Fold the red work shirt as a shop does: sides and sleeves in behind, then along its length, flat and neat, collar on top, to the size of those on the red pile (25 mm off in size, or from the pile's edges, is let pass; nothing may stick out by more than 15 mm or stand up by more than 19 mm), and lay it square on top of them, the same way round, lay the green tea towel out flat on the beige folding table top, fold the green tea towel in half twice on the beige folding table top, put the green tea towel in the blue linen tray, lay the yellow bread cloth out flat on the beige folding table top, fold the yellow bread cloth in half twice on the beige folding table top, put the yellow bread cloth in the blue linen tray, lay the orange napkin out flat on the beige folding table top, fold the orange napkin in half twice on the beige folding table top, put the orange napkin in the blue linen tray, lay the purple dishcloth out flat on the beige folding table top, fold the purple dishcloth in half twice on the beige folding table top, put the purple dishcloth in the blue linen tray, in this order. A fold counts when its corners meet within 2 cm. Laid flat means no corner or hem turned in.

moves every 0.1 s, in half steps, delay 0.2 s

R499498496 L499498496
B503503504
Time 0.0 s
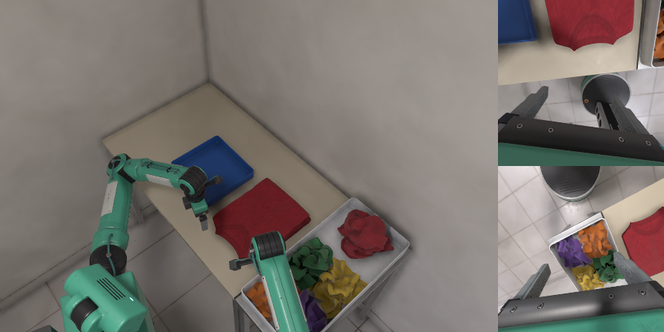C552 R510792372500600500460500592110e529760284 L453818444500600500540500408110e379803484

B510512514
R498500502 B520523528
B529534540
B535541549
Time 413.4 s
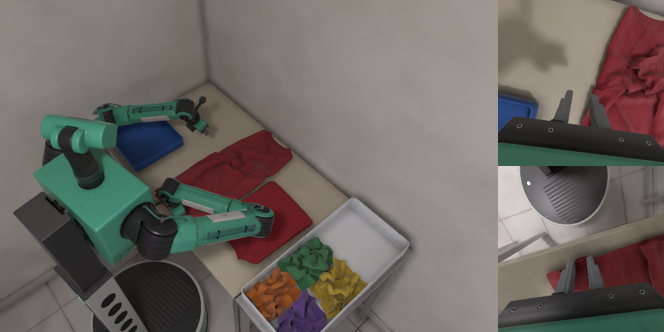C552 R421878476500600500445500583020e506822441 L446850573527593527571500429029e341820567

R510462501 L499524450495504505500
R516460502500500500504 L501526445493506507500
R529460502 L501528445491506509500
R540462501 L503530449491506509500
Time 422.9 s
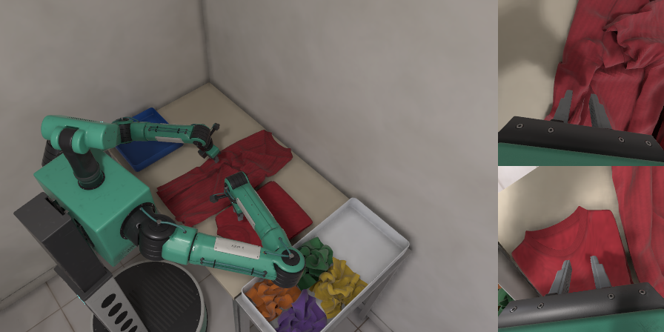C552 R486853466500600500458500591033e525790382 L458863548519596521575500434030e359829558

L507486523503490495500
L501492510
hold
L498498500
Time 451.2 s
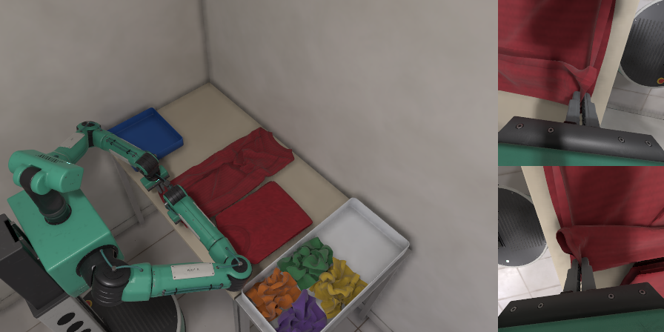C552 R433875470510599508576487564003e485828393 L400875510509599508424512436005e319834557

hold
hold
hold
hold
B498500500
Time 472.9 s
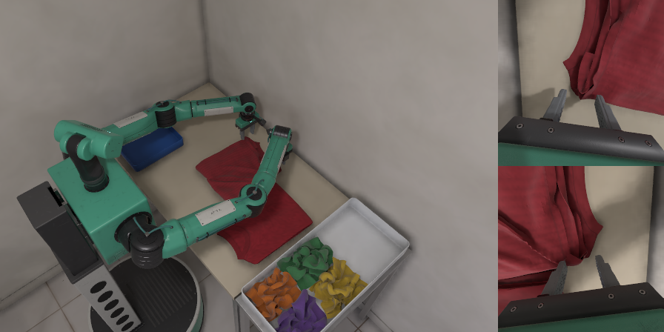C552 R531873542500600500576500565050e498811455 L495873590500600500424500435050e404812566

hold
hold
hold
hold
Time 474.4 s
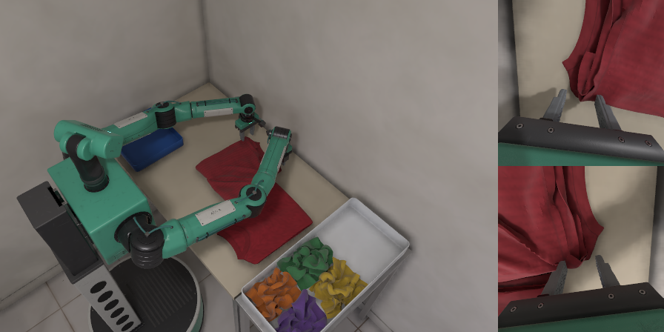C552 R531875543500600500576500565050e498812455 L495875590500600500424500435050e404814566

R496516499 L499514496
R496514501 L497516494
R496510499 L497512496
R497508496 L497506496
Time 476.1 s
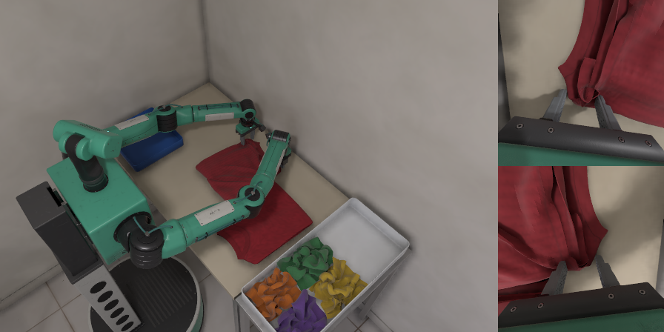C552 R530880542500600500576500565049e497814456 L495881589500600500424499435050e406816564

hold
hold
hold
hold
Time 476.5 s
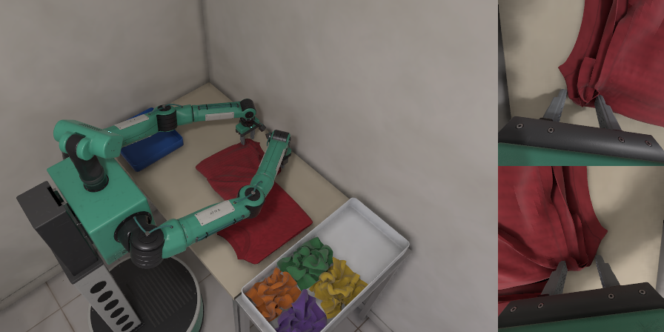C552 R530880543500600500576500565050e497814456 L495881589500600500424500435050e405816564

R498502498
R498506498
R498510498
R497512496
R497514496
R498498498 L498498498
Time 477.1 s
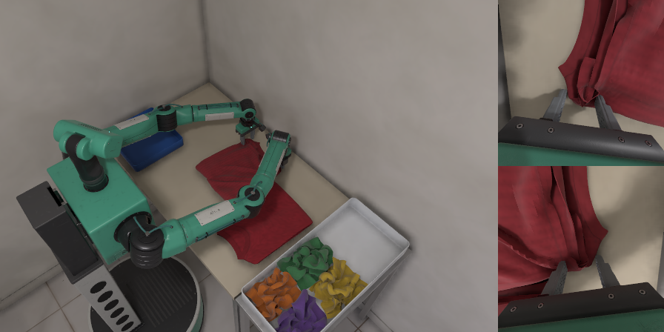C552 R530881543500600500576500565050e496814456 L495881589500600500424500435050e405816564

hold
hold
hold
hold
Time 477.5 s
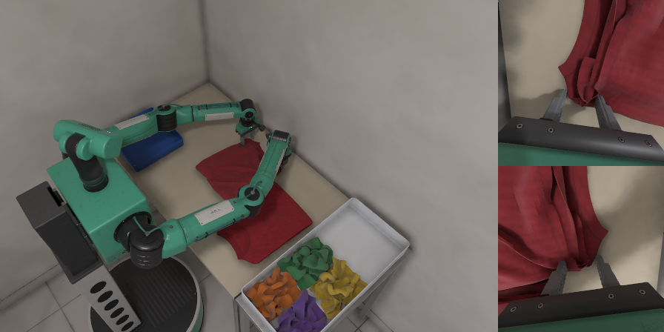C552 R530881543499600500576500564050e496814456 L495881589500600500424500435050e405816564

hold
R497502496500500500494 L495500497500500500494
R495502495500500500488 L495500497500500500487
R495502495 L495500495
R495502495502500498493 L495500495500500500494
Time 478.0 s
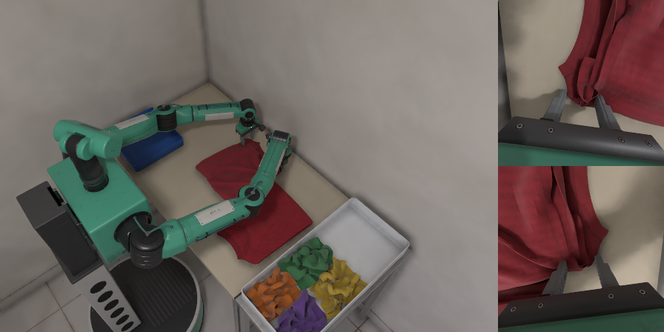C552 R530881543499600500576500565044e496814456 L495881589500600500424500436044e405816564

R495502495 L493500495
R495502495500500500494 L494500497500500500494
R495502495 L494500497
R495502495500500500494 L494500497500500500494
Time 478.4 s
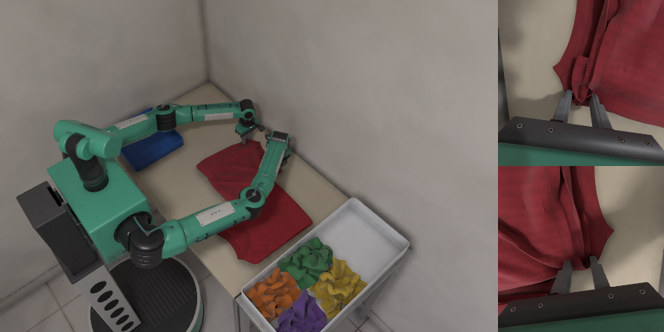C552 R530881542500600501576500564030e498815454 L494881588500600500424499436031e404816565

R495502495 L493500495
R495502495500500500493 L495500495502500500493
R493502495 L495500497
R493502495500500500495 L495500497500500500496
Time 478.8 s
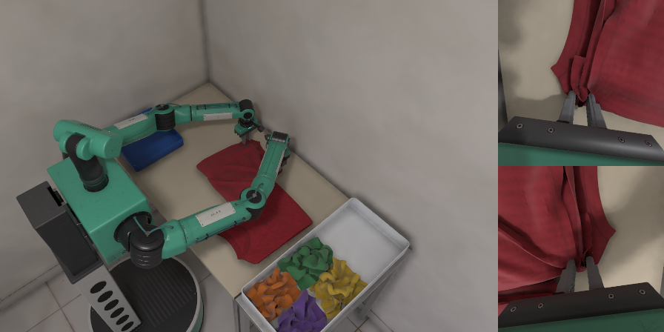C552 R529881541500600500576500564013e498815453 L493881588500600500424499436012e403817566

R495502495 L493500495
R495504495 L493500495500500500495
R493504495500500500495
R493502495 L495500497
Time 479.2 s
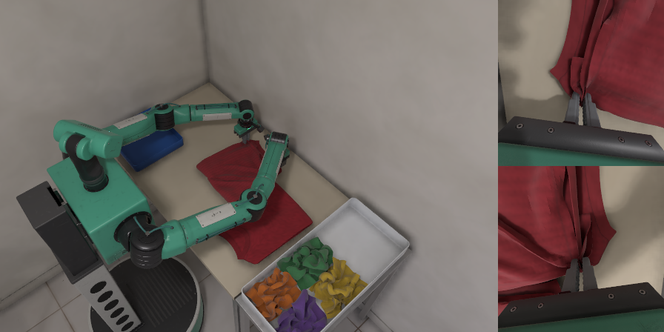C552 R528880541500600500577500564007e499815452 L493881587500600500424500435004e402817567

L495500497
hold
hold
hold
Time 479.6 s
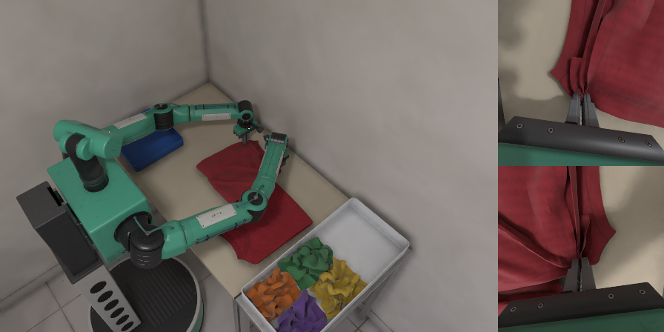C552 R528881540500600501577500564003e499815451 L492881587500600500424500436004e401817568

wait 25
R497500496 L498496498
R497498496 L498492498
R498490498 L500486500
R498484498 L500480500
R498478500 L500476498
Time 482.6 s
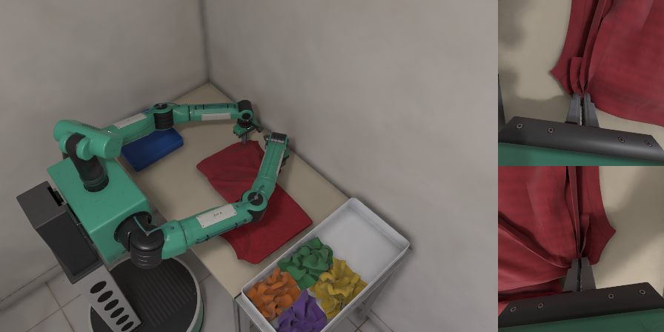C552 R528880540500600500577500564003e499815451 L492880587499600500424500436004e401817568

R500476500 L500476498
R500476500 L500476498
R500478498500500498500 L500478498
R498484498 L500482498
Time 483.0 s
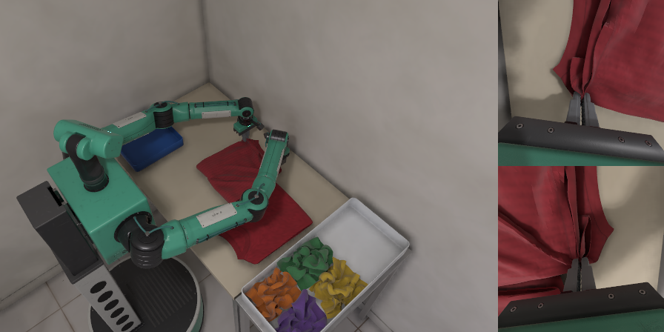C552 R528876541500600500577500564003e500813451 L493876587499600500424500436004e401815568

R498488498 L500486498
L498492498
hold
hold
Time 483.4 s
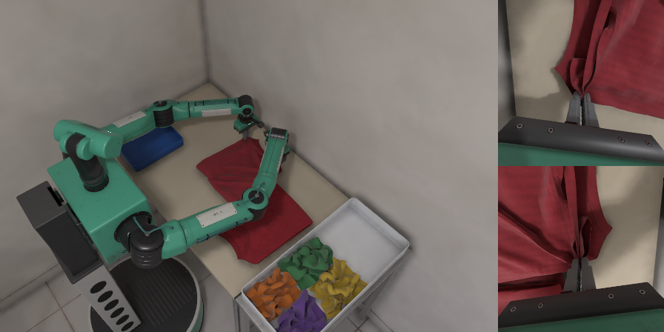C552 R528873541500600500576500564003e500811451 L493873587500600500424500436004e401814568

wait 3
R498494498 L498494498
R500490498 L498490498
R500482498 L498482498
R498476498 L496476499
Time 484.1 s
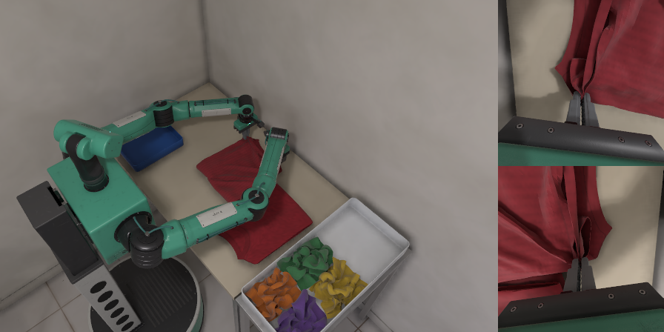C552 R528873541500600500576500564003e500811451 L493873587500600500424500436004e401814569

R498474498 L496472499
R498474498 L498474498
R498478498 L500480498
R497484496 L498486498
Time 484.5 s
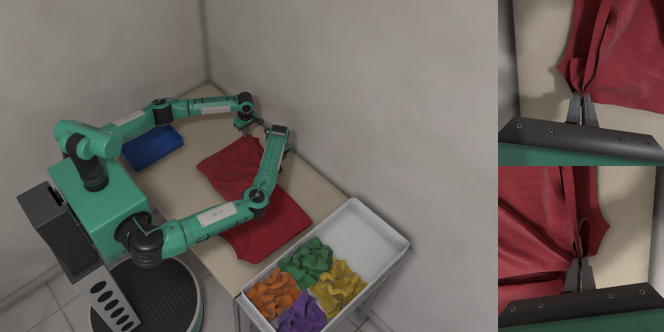C552 R528869541500600500577500564003e501809451 L493868587500600500424500436004e401812569

L498492498
hold
hold
hold
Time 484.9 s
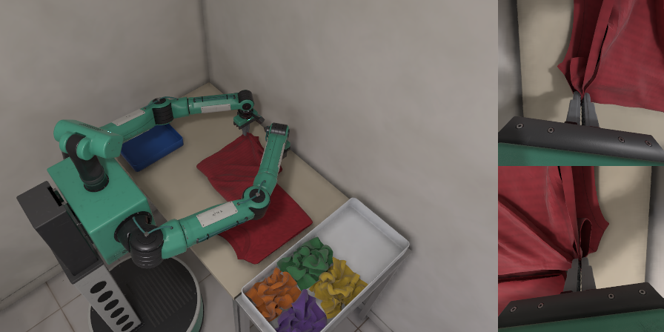C552 R528866540500600500576500564003e501808450 L493866587500600500424500436004e401811570

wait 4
R500508498e493514511 L498508498e505506495
R500524498e493530511 L498524498e505522495
R498540498e493544509 L498538498e505540495
R498542500e493544509 L498540498e505546493
R498534498e493538509 L498534498e505538493
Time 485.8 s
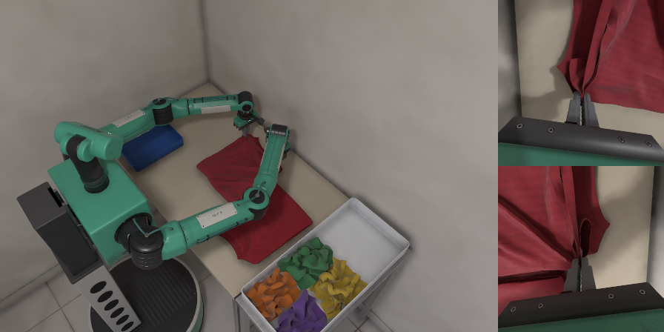C552 R528870540500600500577500564003e501813451 L493870587500600500424500436004e401815570

R498516498 L496518499
hold
hold
hold
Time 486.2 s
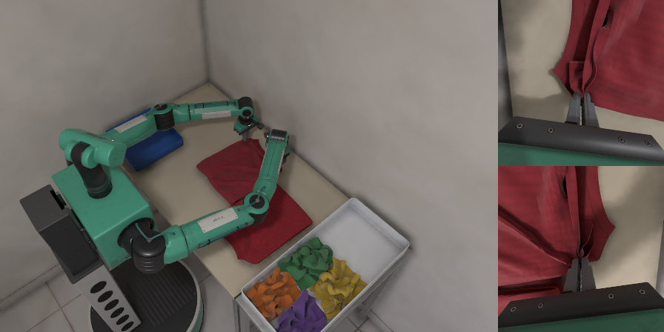C552 R528876541500600500577500564003e501818451 L493876587500600500424500436004e401820570

hold
L500500498
R501498492 L505498491 B500500502
R507498481500502500500 L514498484500502498500 B500500506
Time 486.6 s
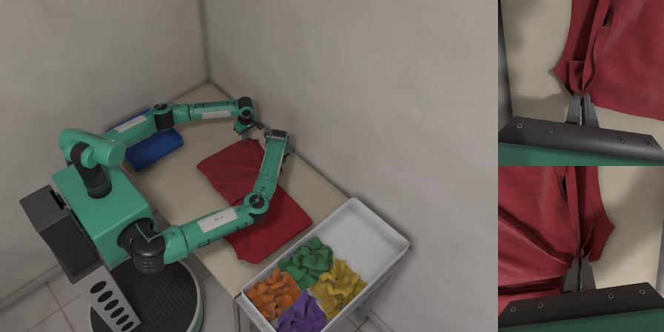C552 R528876541500600500577500564003e501818451 L493876587500600500424500436004e401820570

R516498468500506500500 L523496477500504498500 B500500511
R521498461500508500500 L528498470500506500500 B500500516
R525498458500508500500 L534498465502508500500 B500500518
R521498461500506500500 L532498467502508500500 B500500517
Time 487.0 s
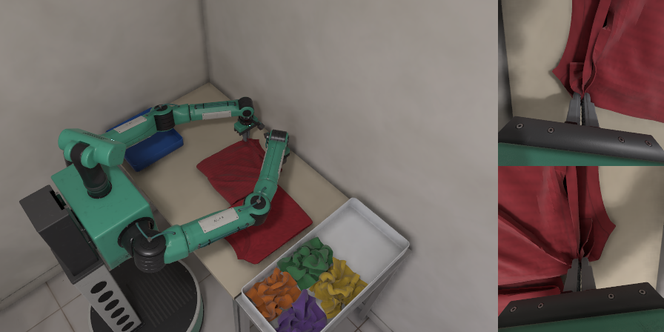C552 R529877540500600500577500564003e504818450 L493876587500600500424500435004e402819567

R518498467500504500500 L526496472 B500500514
R511498476500504500500 L518496481500502498500 B500501510
R504498487 L507498491500502498500
hold
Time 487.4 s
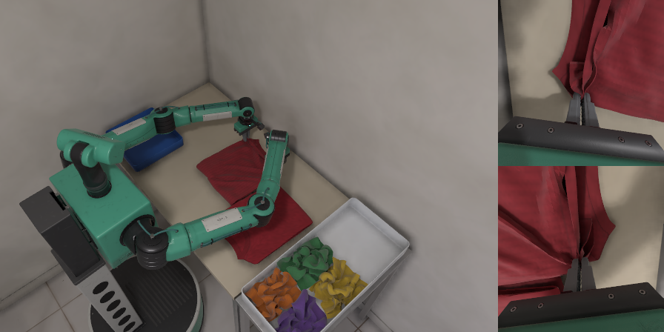C552 R529877540500600500576500565003e506819449 L493876587500600500424500435004e402818563

hold
hold
R498500498501500508500
R498502500500500516500
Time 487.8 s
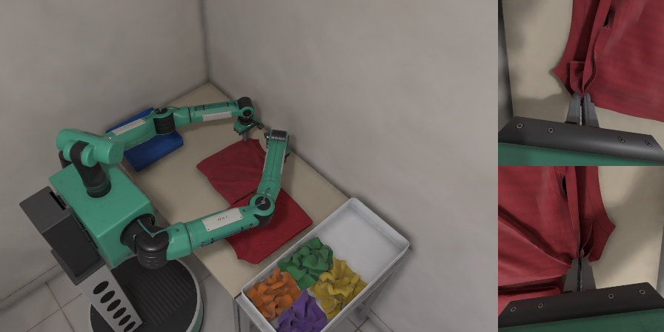C552 R528877540500600500577500564003e506819449 L493876587500600500424500436004e402819563

R500506500498500518500
R500506500500498516500
R498502498501498510500
R497498496501500504500
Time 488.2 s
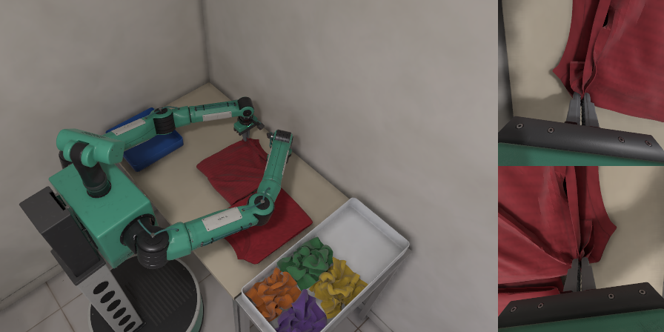C552 R529877541491600500576507564003e505819451 L493876587500600500424500436004e402819563

hold
R498498498
R498500500500500500514
R498498500500500502505
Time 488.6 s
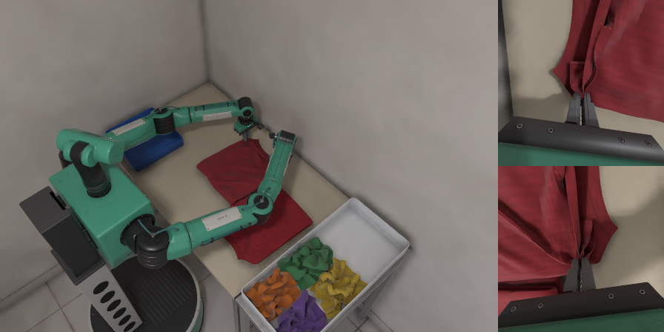C552 R529878540486599500576510565003e505820452 L493876587500600500424500436004e402819563

R500496500499500506513
R505494503499498510500
R507494505500498514531
R509496507500498516500
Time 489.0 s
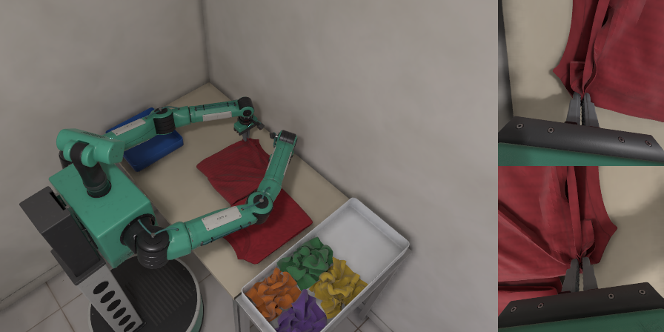C552 R529878541484599500575512565011e504820453 L493876587500600500424500436004e402819563

R509496505500500514508
R505494503
R502494500
hold
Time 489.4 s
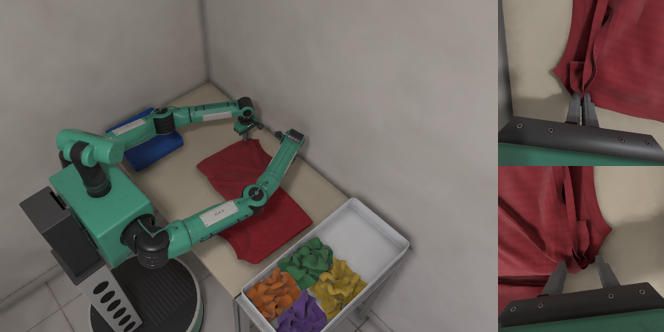C552 R532878542473596499573520565050e499819461 L493876587500600500424500436004e402819563

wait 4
R495498497
R494498497
hold
hold
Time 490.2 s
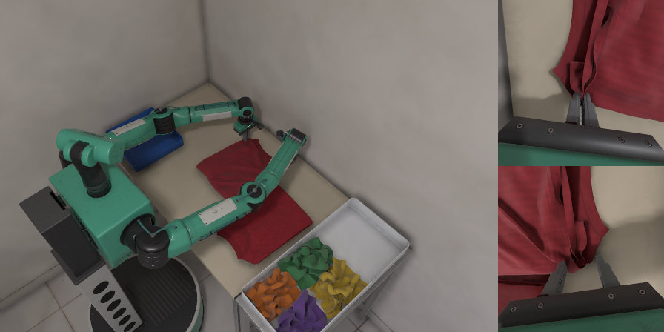C552 R532877543473596500573521565050e498818463 L493876587500600500424500436004e402819563

hold
R495500497
R495504497
R494508499
R494508499
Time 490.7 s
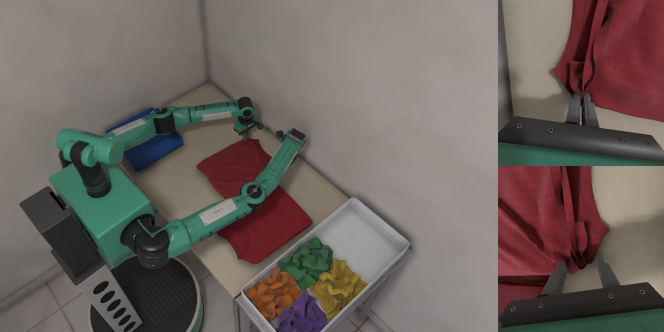C552 R532878543473596500573521565050e498818463 L493876587500600500424500436004e402819563

R494506499
R495504497
hold
R495500497
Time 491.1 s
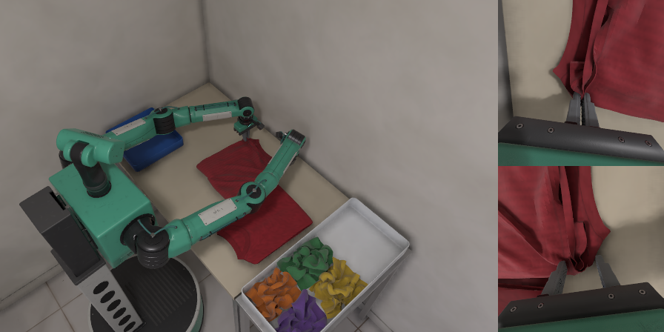C552 R532880543473596499573521565050e498819463 L493876587500600500424500436004e402819563

hold
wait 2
R495502497
R495506497
R495508497
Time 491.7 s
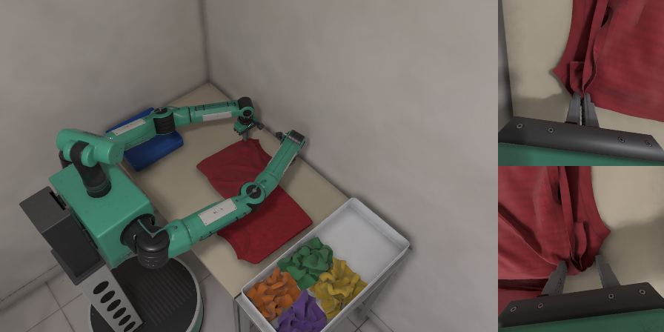C552 R531880543473596500573521565050e497819463 L493876587500600500424500436004e402819563

R495510497
R495516497
R495498497
hold
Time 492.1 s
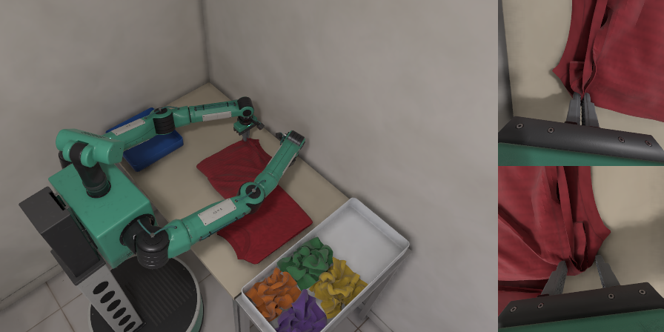C552 R531881543474596500573520565049e497820464 L493876587500600500424500436004e402818563

hold
hold
hold
hold
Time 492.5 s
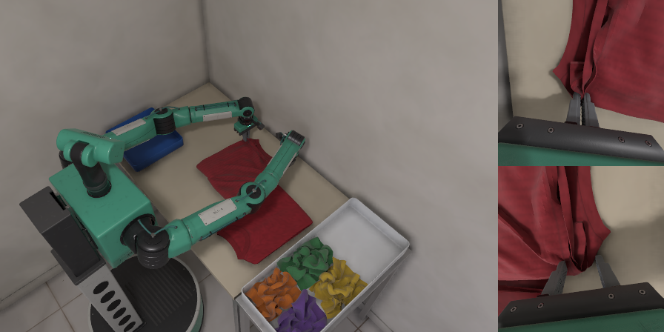C552 R532881543473596500573520565050e497820463 L493876587500600500424500436004e403819562

R493498495500498500494
R491498493500498500490
R491498493500500500493
R491498493500500500490
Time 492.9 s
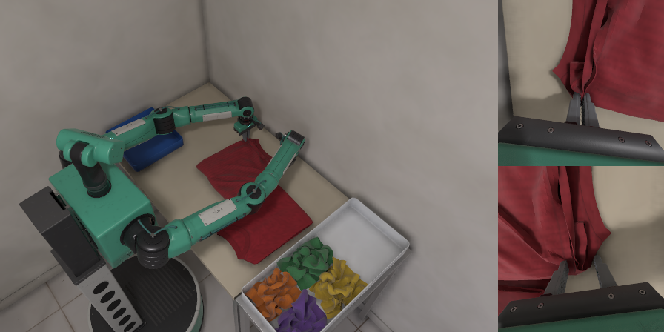C552 R531881543473596499572520566040e497820463 L493876587500600500424500436004e402819563

hold
R493498493500500500495
R493498493
R493500493500500500493
